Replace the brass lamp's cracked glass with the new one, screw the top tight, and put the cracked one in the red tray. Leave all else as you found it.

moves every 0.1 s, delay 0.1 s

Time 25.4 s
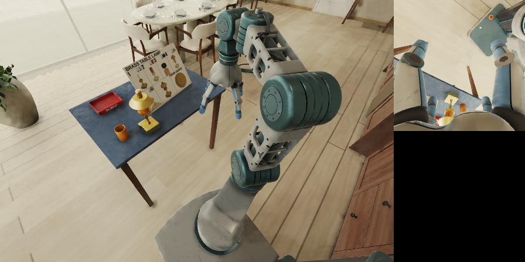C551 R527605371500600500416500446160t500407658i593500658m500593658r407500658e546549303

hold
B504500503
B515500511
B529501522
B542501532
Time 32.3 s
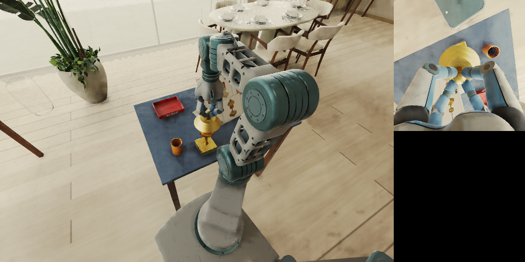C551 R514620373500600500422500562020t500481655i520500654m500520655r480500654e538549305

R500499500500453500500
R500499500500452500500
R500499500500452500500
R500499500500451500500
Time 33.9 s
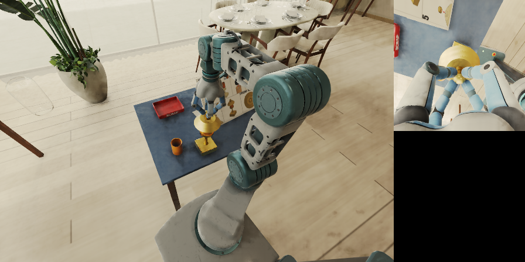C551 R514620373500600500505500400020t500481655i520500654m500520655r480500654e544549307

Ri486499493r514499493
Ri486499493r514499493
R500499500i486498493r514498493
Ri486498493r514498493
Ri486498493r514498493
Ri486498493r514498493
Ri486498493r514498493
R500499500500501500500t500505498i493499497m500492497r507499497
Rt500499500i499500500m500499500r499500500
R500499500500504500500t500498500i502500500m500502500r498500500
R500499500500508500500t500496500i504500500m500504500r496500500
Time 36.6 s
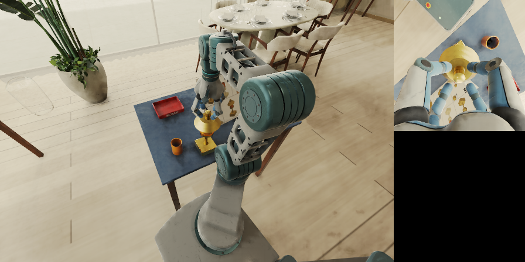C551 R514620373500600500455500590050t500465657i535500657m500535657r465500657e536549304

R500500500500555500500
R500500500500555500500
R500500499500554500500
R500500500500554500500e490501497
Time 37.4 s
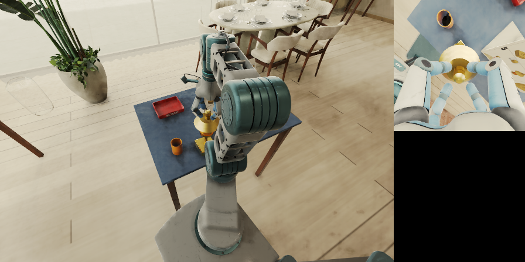C551 R514620373500600500591500541050t500465657i535500657m500535657r465500657e525550302

R500500500500542500500
R500500500500521500500
hold
hold
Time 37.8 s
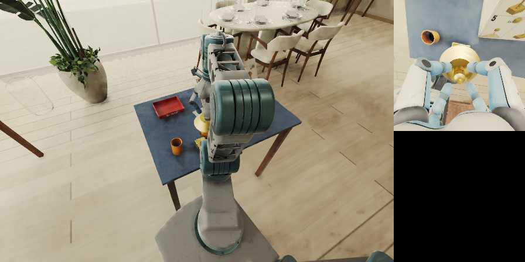C551 R514620373499600500599500484050t500465657i535500657m500535657r465500657e520550301

hold
hold
Rt500512500i489500500m500489500r511500500
hold
Rt500512500i488500500m500488500r511500500
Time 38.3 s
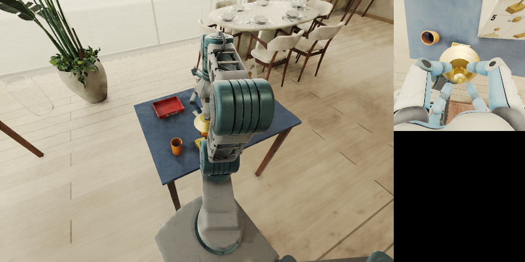C551 R514620373500600500599500484046t500468658i533500657m500533657r467500657e520550301

Rt500512500i488500500m500488500r512500500
Rt500505500i489500500m500489500r511500500
Rt500500499i499500500m500501500r502500500
R500500500500499500500t500507496i492500495m500491495r508500495
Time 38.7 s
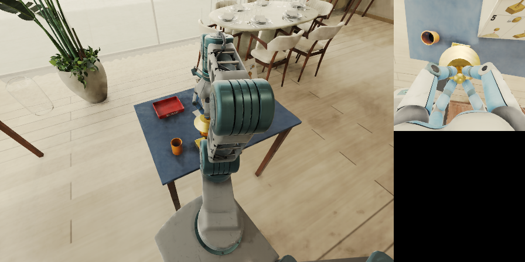C551 R514620373500600500599500484023t500480659i521500659m500522659r479500659e520550301

R500501500500495500500t500513493i483500490m500482490r516500490e505500500
R500500500500484500500t500517492i477500486m500475486r523500487e509499500
R500499500500468500500i478500488r522500488
R500499500500455500500t500515493
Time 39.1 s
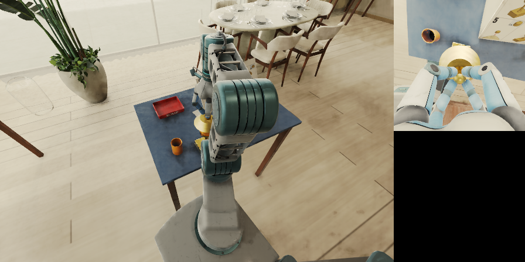C551 R514620373500600500600500495021t500481657i520500657m500521658r480500657e522550301

R501499500500448500500t500514493
R501499500500446500500
R500499500500445500500
R500499500500444500500
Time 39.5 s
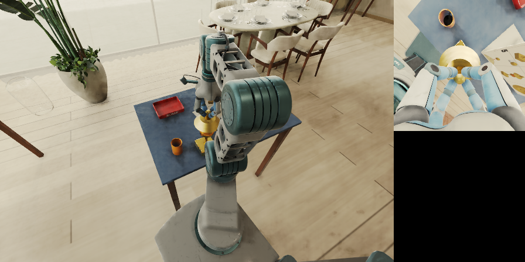C551 R514620372500600500578500562020t500482657i519500657m500521657r480500657e527550302

R500499501500444501500
R500499501500444501500
R500499501500444500500
R500499501500445500500
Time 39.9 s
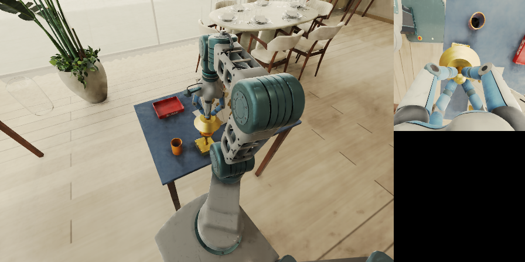C551 R514620372500600500508500600020t500481657i519500657m500521657r480500657e532550303

R500499501500445500500e513499504
R500499501500444500500
R499499501500444500500
R499499501500445501500
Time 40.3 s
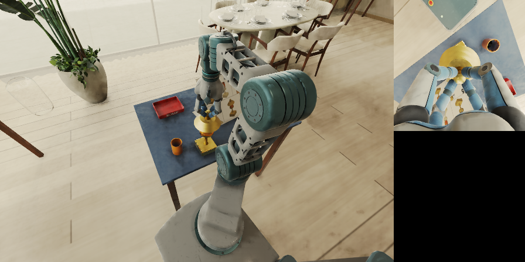C551 R514620372500600500432500574020t500482657i519500657m500521657r480500657e537549305

R499499500500445501500
R499499500500444500500
R499499500500444500500
R499499500500444500500
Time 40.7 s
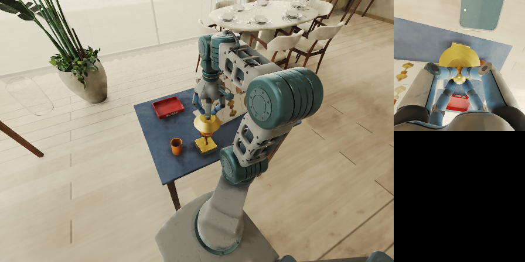C551 R514620373500600500400500501020t500481657i519500657m500520657r480500657e540549306

R499499500500444500500
R499499500500444500500
R499499500500445500500
R499499499500445501500
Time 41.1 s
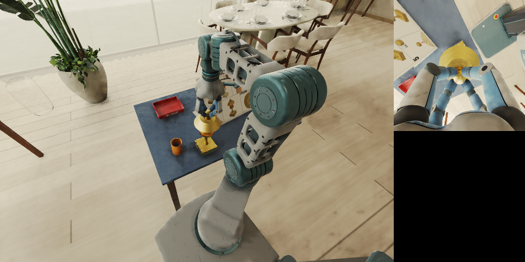C551 R514620373500600500431500428020t500481657i519500657m500520657r480500657e542549307

R499499499500444501500
R499499499500456500500
R499499499500478500500
hold
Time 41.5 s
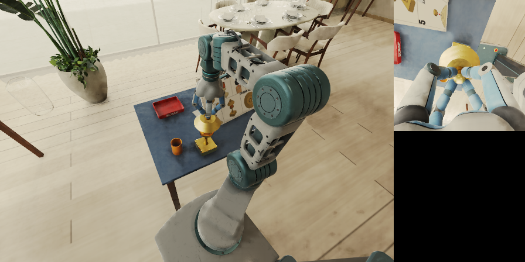C551 R514620373500600500499500400020t500481657i519500657m500520657r480500657e543549307

hold
hold
hold
R499499499500501500500t500507497i489500495m500488494r511500494
R499499499500502500500t500501500i501500500m500501500r501500500
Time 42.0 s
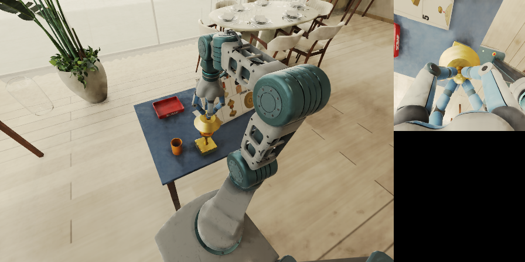C551 R514620373500600500505500400020t500481657i519500657m500520657r480500657e544549307

R499499499500506500500t500498500i502500500m500502500r498500500
R500499499500514500500t500496500i504500500m500504500r496500500
R500500499500530500500t500489499i509500499m500510499r489500499
R500500500500546500500t500488499i511500499m500509500r490500500
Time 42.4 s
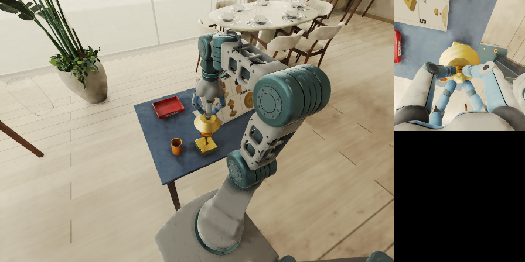C551 R514620373500600500490500401027t500477657i523500657m500524658r477500657e544549307

R500500501500553500500t500492500i507500500r493500500
R500500500499555500500t500498500m500502500e498500501
R500500500499555500500
R500500500500554500500t500501500
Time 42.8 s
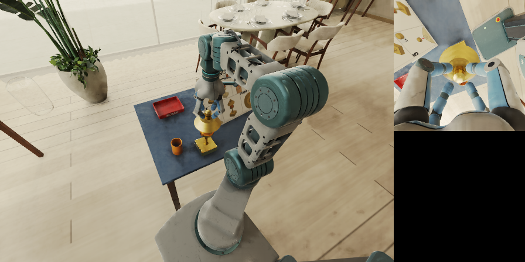C551 R514620373500600500423500436044t500468657i532500657m500531657r469500657e542549306

R500500500500554500500
R500500500500554500500
R500500500500554500500
R499500500500554500500
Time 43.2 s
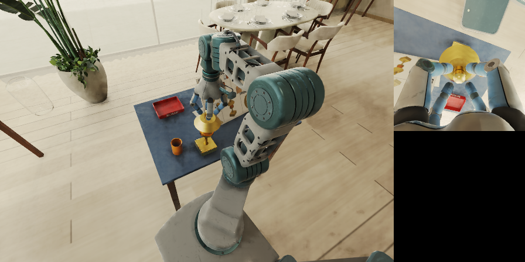C551 R514620373500600500401500510044t500469657i532500657m500531657r469500657e540549305

R500500500499555500500
R501500500499555500500
R500500500500554500500e494500498
R499500499500554500500
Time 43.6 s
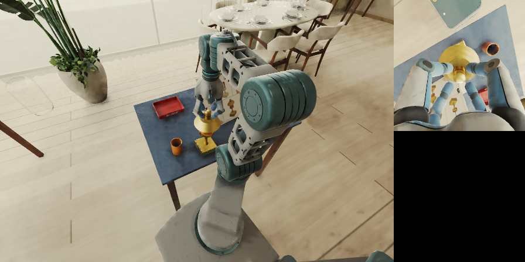C551 R514620373500600500439500579043t500469657i532500657m500531657r469500657e537549304

R500500500500554500500
R500500500500554500500
R500500500500554500500
R500500500500555500500
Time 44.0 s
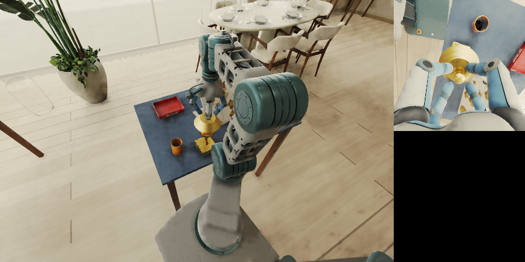C551 R514620373500600500514500599043t500469657i532500657m500531657r469500657e533550303

R500500500500555500500
R500500500500554500500e490501498
R500499500500554500500
R501499500500554500500
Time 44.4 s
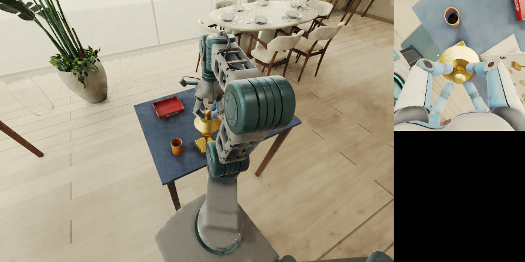C551 R514620373500600500581500559043t500469657i532500657m500531657r469500657e528550302

R500500500500554500500
R499500500500551500500
R500500500500532500500
hold
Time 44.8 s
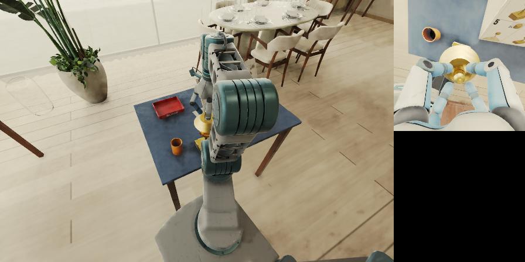C551 R514620373500600500599500488043t500469657i532500657m500531657r469500657e522550301

R500500500
R500500500500500500500
hold
R500500500
hold
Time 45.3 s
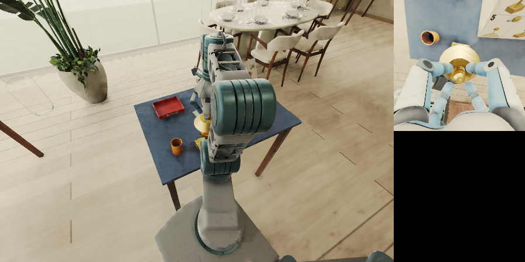C551 R514620373500600500599500484043t500469657i532500657m500531657r469500657e521550301

hold
hold
R500501500
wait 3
Rt500511500i489500500m500489500r511500500
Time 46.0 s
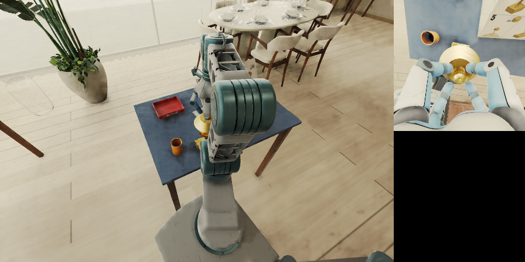C551 R514620373500600500599500484043t500469657i532500657m500531657r469500657e521550301

hold
Rt500511500i488500500m500488500r511500500
Ri494500500m500494500
Rt500503498i494500497m500493497r506500497
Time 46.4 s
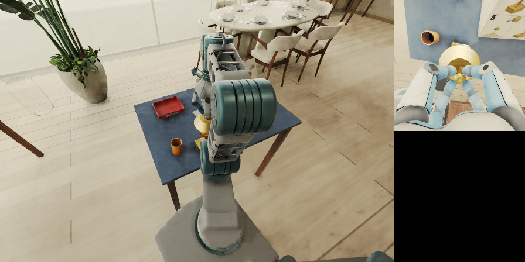C551 R514620373500600500599500484024t500479658i522500658m500522658r478500658e521550301

Rt500508495i486500492m500485491r514500492
Rt500513492i479500487m500478486r521500487
Ri480500489m500479488r520500489
R499499500500498500500t500512494r519500490
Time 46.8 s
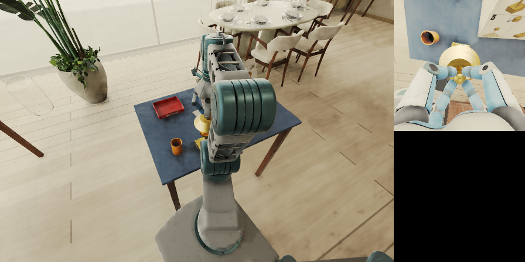C551 R514620373500600500599500484021t500480656i520500656m500521657r480500656e521550301

R500499500500495500500
R500499500500484500500
R500499500501468500500e512500501
R500499500500455500500
